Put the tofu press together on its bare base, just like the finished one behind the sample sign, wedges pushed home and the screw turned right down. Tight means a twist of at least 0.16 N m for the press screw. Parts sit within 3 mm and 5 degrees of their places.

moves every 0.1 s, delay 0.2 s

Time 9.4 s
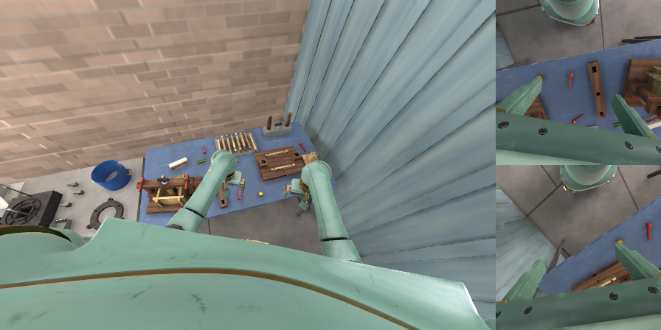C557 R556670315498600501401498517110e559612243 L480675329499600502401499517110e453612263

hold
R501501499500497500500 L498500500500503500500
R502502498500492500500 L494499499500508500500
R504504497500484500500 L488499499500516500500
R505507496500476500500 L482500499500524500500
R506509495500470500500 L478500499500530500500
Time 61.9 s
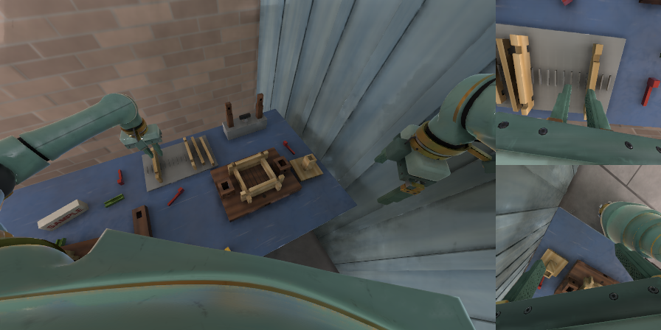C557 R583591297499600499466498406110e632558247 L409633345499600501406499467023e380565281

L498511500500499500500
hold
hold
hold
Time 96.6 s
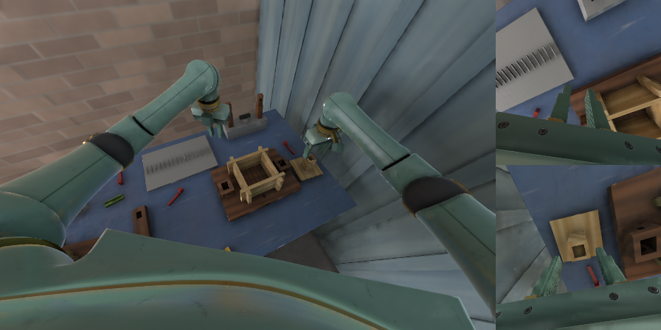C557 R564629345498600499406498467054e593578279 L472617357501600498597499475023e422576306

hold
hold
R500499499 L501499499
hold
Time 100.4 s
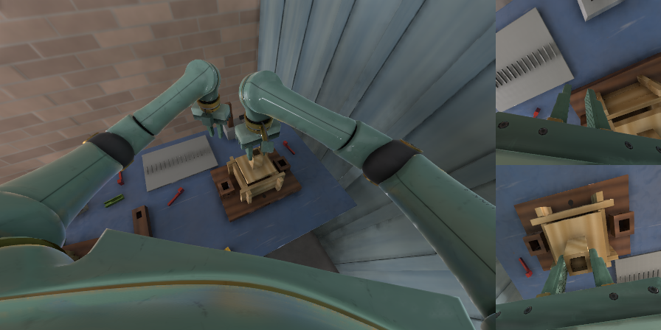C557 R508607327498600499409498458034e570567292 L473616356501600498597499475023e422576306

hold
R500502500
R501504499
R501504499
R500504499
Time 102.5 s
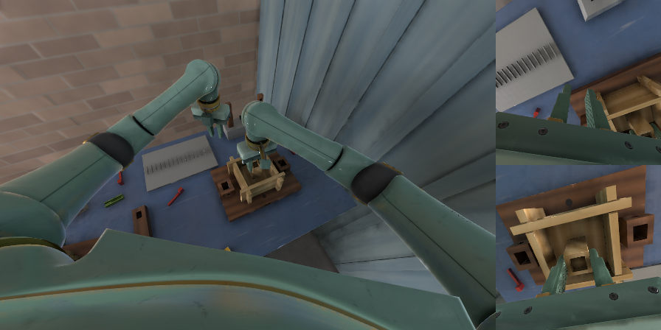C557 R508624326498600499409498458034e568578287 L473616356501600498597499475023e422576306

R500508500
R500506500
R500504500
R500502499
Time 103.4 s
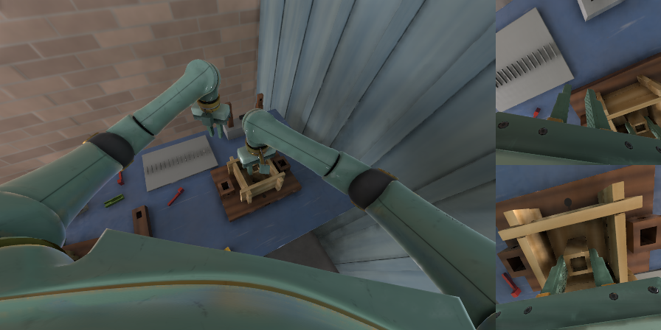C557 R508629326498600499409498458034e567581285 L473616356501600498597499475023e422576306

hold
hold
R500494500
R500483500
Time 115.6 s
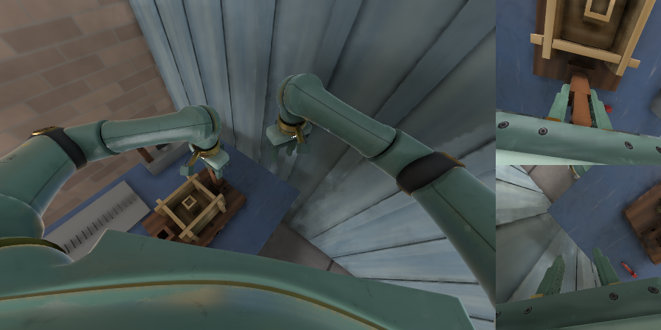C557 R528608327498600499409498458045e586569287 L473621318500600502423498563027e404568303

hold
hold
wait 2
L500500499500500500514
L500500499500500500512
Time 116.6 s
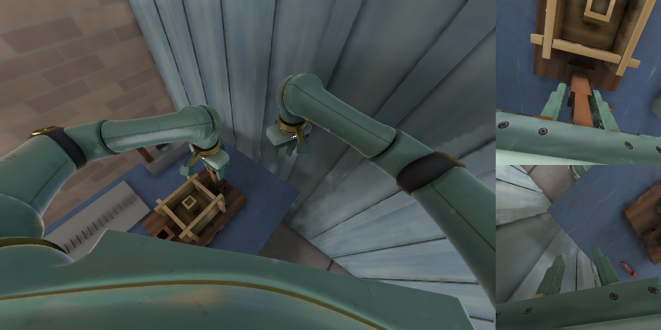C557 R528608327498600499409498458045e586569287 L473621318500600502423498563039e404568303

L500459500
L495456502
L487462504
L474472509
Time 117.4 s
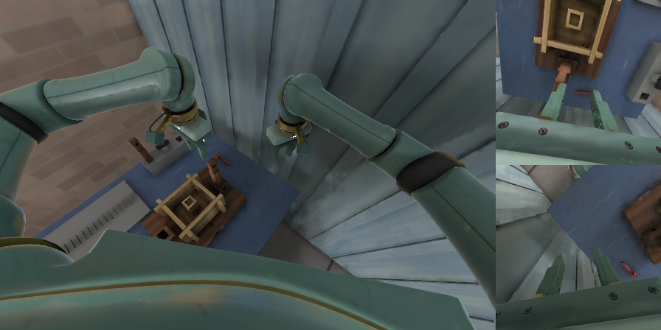C557 R528608327498600499409498458045e586569287 L462596323500600503423499564040e394551303

L443506521
L443506521
L443506522
L445506522
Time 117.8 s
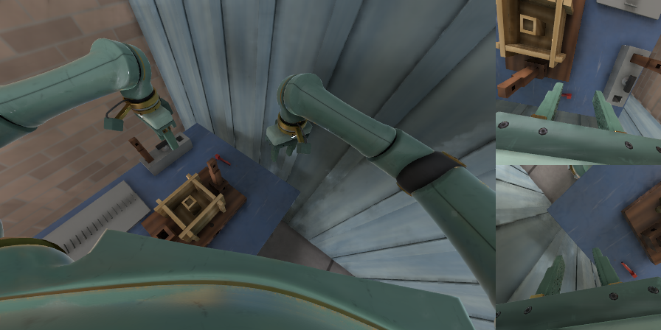C557 R528607327498600499409498458045e587569287 L438597332500600502423499564048e381550289

L445506521
L450506519
L459507515
L472509510
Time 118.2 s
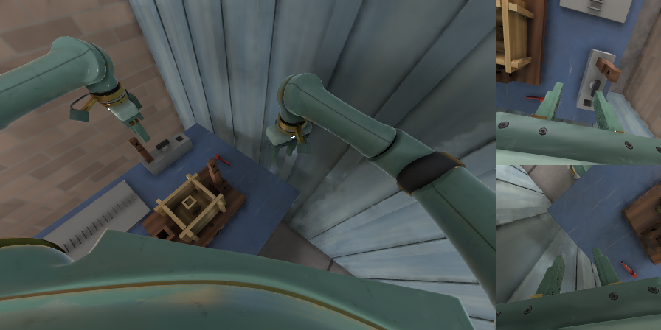C557 R528607327498600499409498458045e587569287 L413600342500600502423499564048e374548281

L486513505
L495510502
hold
L501500500500500500500
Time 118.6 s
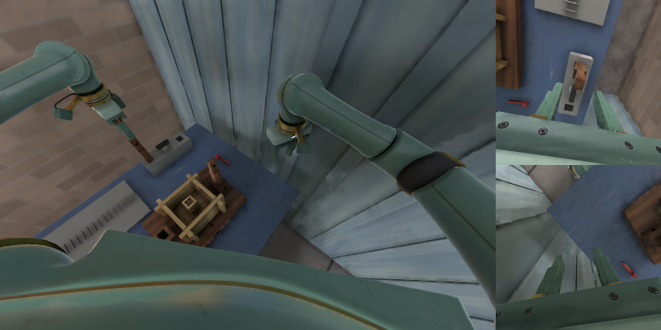C557 R528607327498600499409498458045e587569287 L400604346500600502423499564048e374548279

L501500500
hold
L500506500
L501515499
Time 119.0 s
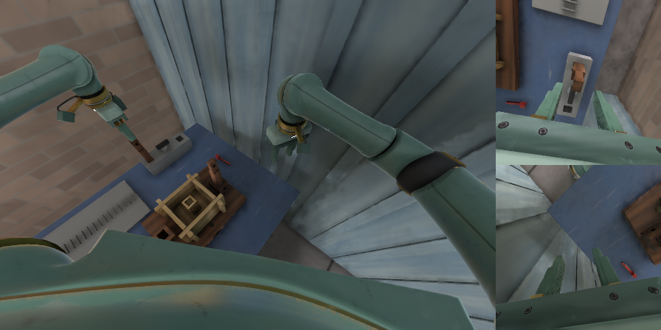C557 R528607327498600499409498458045e587569287 L400605347500600502423499564048e374549279

L501522499500501500500
L500526499
L500527499
L502528500
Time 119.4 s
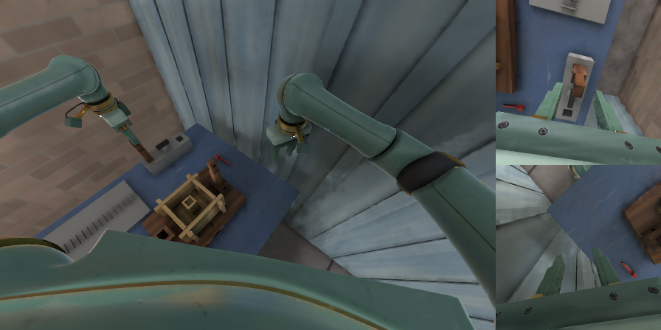C557 R528607327498600499409498458045e587569287 L400611347500600502424499565048e374551279

L502526500
L501523499500501500500
L500516499
L500508499501500500468
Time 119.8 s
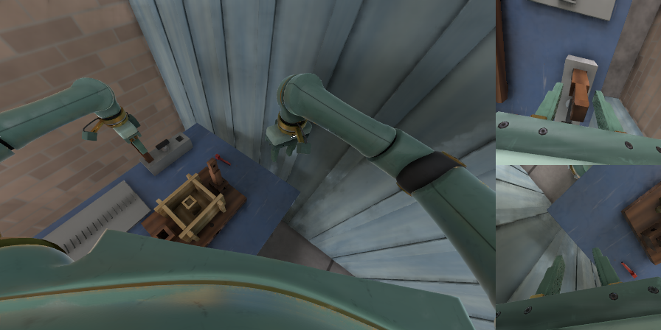C557 R528607327498600499409498458045e587569287 L400625347500600502424499565048e376556280

hold
hold
L500499500
hold
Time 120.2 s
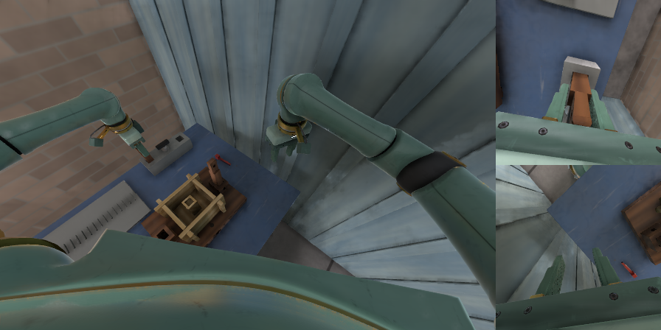C557 R528607327498600499409498458045e587569287 L400629346500600502424499565027e376557280

L500493500
L500483500
L500471499
L499460499
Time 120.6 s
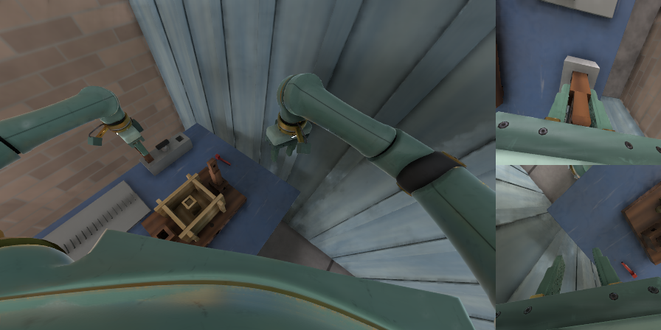C557 R528608327498600499409498458045e587569287 L400627347500600502424499565027e376557280

L502462499499501500500
L507471499499503500500
L519482498500508500500
L535492496500515500500
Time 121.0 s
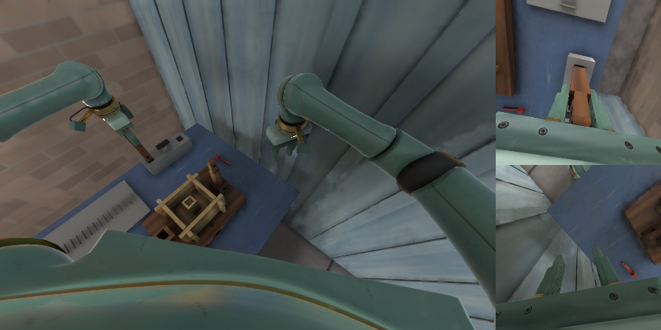C557 R528607327498600499409498458045e587569288 L401611346500600502425499566027e374551279

L546497494500520500500
L550498494500522500500
L543498495500518500500
L530498496500513500500
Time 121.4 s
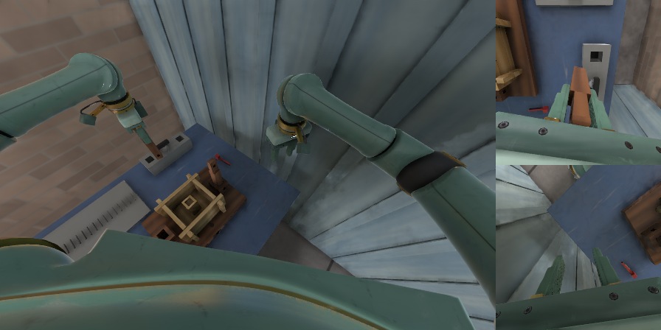C557 R528608327498600499409498458045e587569287 L417608345501600502443498582027e377552283

L517499497500508499500
L507500498
hold
hold
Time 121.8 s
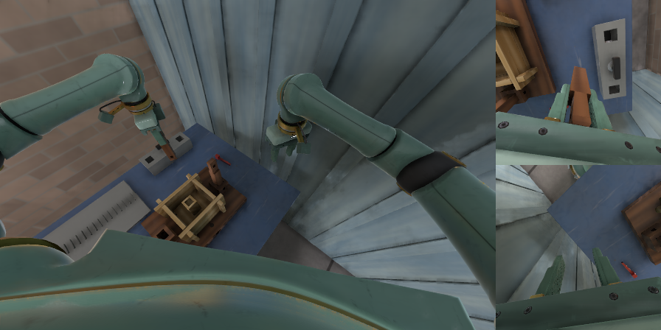C557 R528607327498600499409498458045e586569287 L428608344501600502458498591027e381555288

B499499501
B494496509
B486491524
B478485539
B470479551
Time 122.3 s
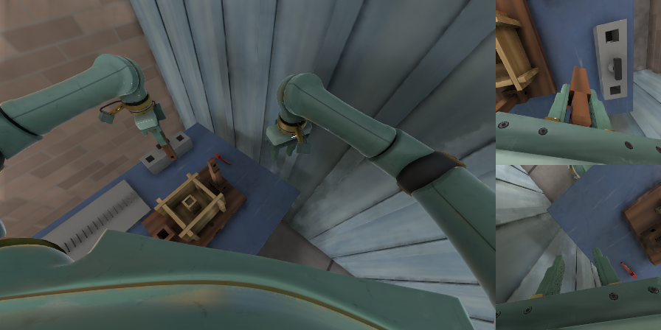C557 R528608326498600499409498458045e587569287 L429608343502600502458499591027e381555287

B464474561
L501498498 B461471567
B460470569
B461471567
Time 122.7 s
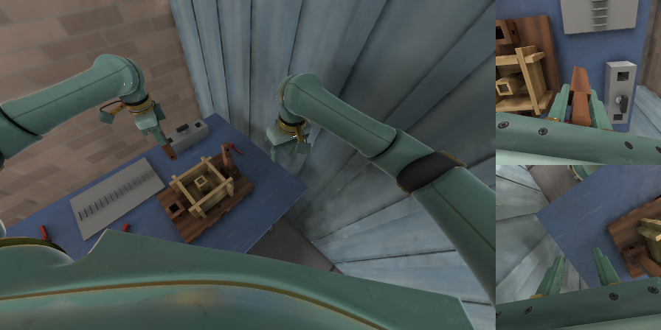C557 R528608326498600499409498458045e587569287 L429608343502600502458499591027e382555288

B464475561
B469479552
L500500501499500501500 B477483540
B486490525
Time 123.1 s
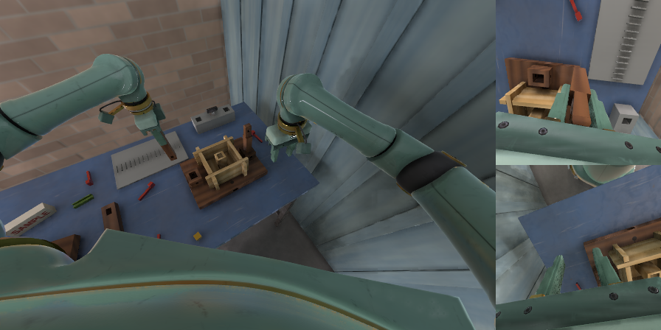C557 R528607327498600499409498458045e586569288 L428607344502600503458498591027e381555289

B494496510
hold
hold
hold
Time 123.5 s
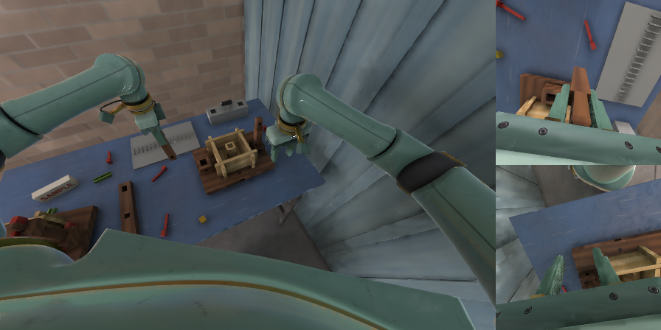C557 R528607327498600500409498458045e586569288 L428607344501600502458499591027e381555289

hold
hold
hold
L508499499
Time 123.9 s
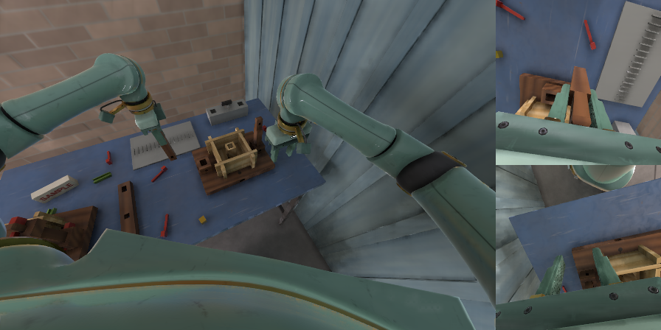C557 R528607327498600499409498458045e586569288 L428607344501600502458499591027e382555289

L517497497
L529496496
L539495496
L543494495
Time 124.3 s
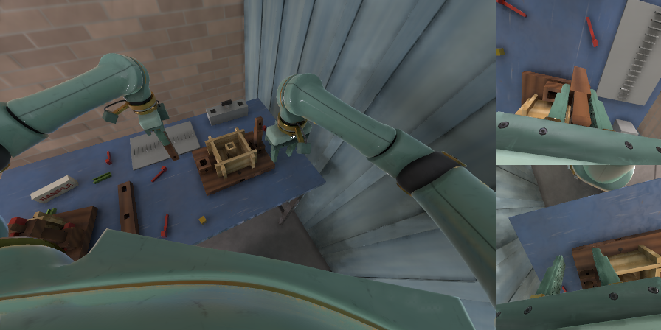C557 R528607327498600499409498458045e587569287 L432607343501600502458499591027e383556290

L543494495
L535498496
L525502497
L513507498500500499500
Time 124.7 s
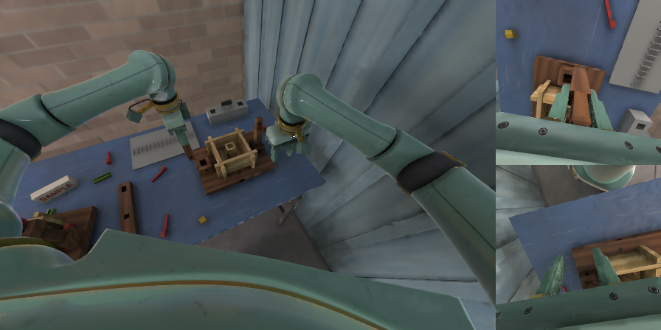C557 R528608327498600499409498458045e586569287 L450605341500600502458499591027e392557299

L504510499
L501506499
L500501499
hold
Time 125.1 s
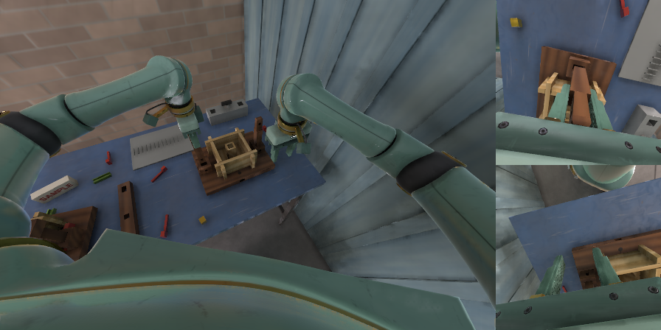C557 R528607327498600499409498458045e586569287 L457608340501600501458499591027e397559302

hold
L500500499
L500502499
L500504499
L500504499
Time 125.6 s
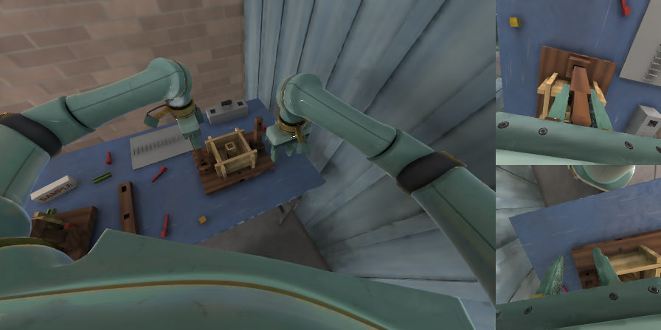C557 R528607327498600499409498458045e587569287 L457609340501600502458499591027e397559302

L500504499
L501505499
L501505499
L500505499
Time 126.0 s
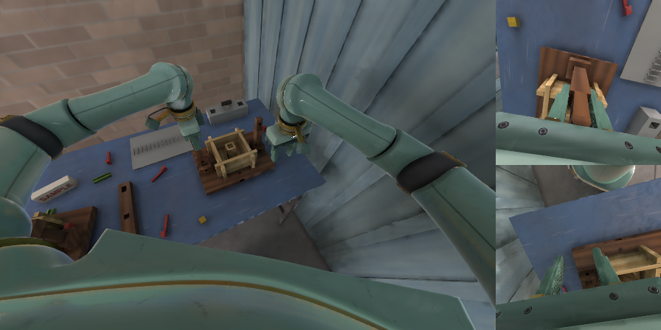C557 R528608327498600499409498458045e587569287 L457611340501600502458499591027e396560301

L500505499
L500504499
L500504499
L500505499
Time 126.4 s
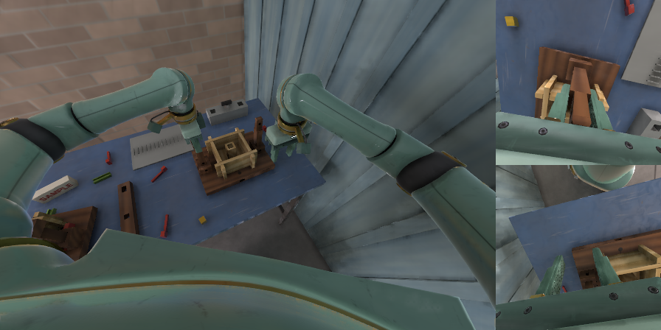C557 R528608327498600499409498458045e587569287 L457613340501600502458499591027e397562301

L500505500
L500505500
L500505499
L500505499
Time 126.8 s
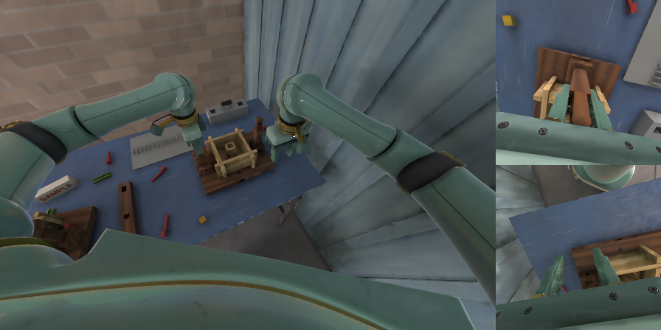C557 R528607327498600499409498458045e587569287 L457616340501600502458499591027e397563300

L500505500
L500505500
L500504499
L500504499
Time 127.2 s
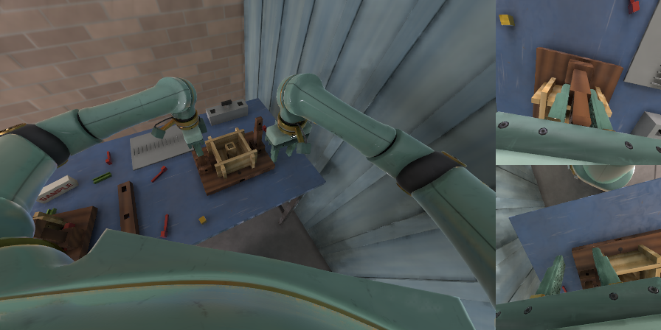C557 R528607327498600499409498458045e587569287 L457619340501600501458499591027e397565300

L500505499
L500504500
L500502500
hold
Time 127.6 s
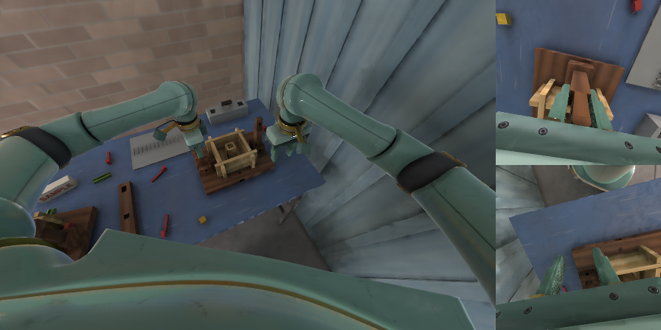C557 R528607327498600499409498458045e587569287 L457621340501600502458499591027e397565300

hold
L500500500
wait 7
L500500500500500500514
L500500500500500500512
hold
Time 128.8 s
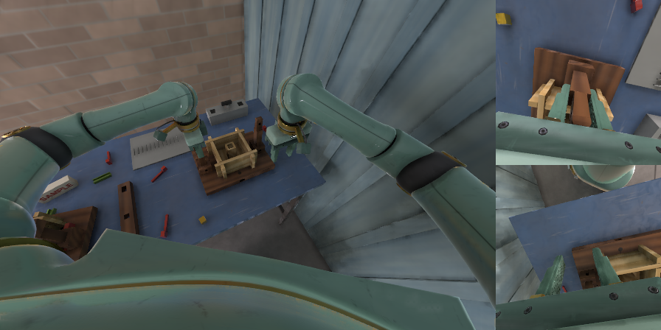C557 R528607327498600499409498458045e587569287 L457621340501600501458499591027e398566300

L500499499
R501499500 L500498499
R506500504 L500490499
R514500509 L501479499
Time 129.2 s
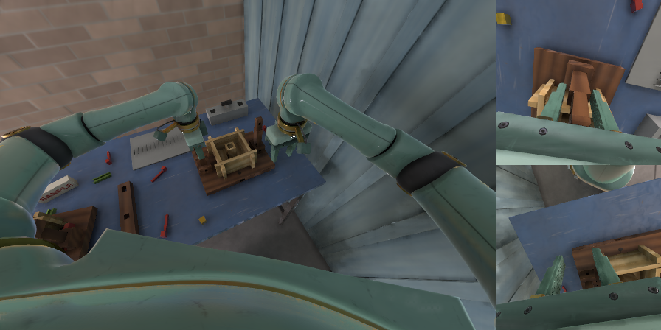C557 R528607327498600499409498458045e587569287 L457621340501600501458499591039e398566300

R525500516 L501465500
R534500523 L500454500
R536500525 L495456500500495500500
R534500523e505502497 L488464500499489500500
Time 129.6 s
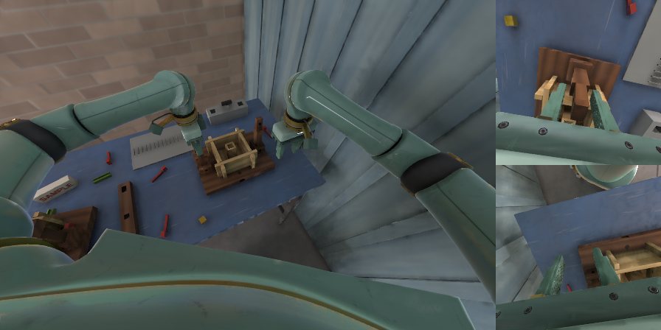C557 R534608331498600499409498458045e589569286 L457612340501600502458499591039e397561301

R526499518 L478480499499480500500
R517500512 L468494498500472500500
R508500506 L462507498500466500500
L459515498499463501500
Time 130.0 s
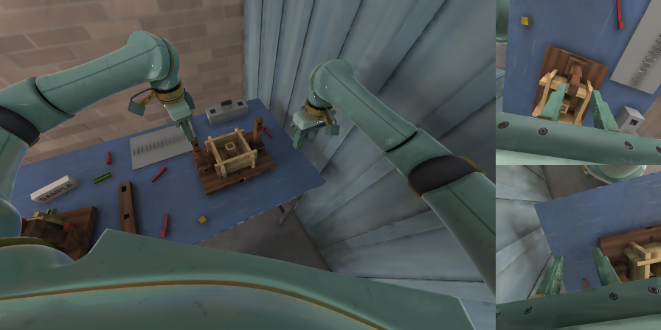C557 R548608341497600499409497458045e592569285 L452597340501600502443499582039e392550301

R500499500 L457520498499461501500
L457521498500461500500
L457521497501461500500
R500500499 L456520497501461501500
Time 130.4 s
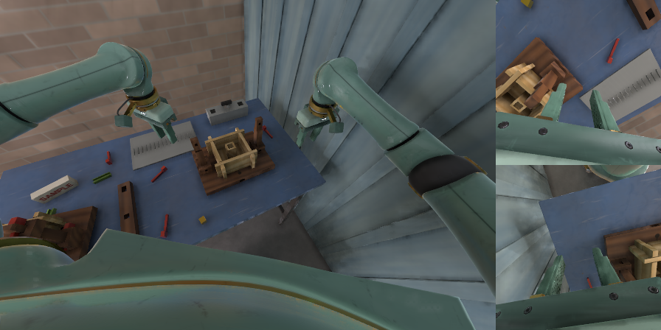C557 R551608343498600499409497458045e592569285 L434603339499600501408499539039e381548290

L456520498500461501500
L457521499500462500500
L458522498500462500500
L457521497500461500500
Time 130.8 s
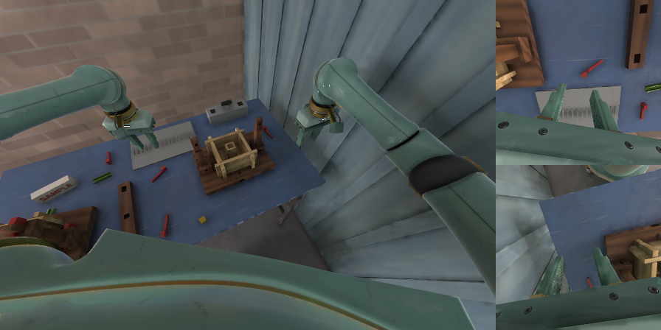C557 R551608343498600499409498458045e592569285 L415612337498600501402498479039e374547280

L457521497501461501500
L457521497501462501500
L457521498500462500500
L456521498500461500500
